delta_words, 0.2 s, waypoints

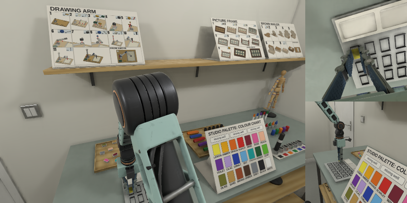R -105 630 431, -1 100 0, 95 1 33, 18. Base. Camera 666, 0 39 92, 100 0 0

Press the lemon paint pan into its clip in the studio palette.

R down 8 near 1 tipaway 0 close 10 B501500500
